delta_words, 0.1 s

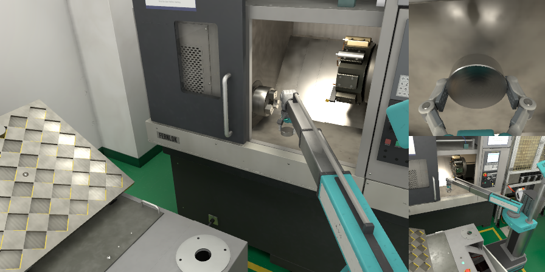R 366 913 1581, 1 100 0, -84 1 54, 63. Camera 1002, -3 50 87, 100 6 0

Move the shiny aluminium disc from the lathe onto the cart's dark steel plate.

R left 42 up 1 near 47 tipaway 0 close 10
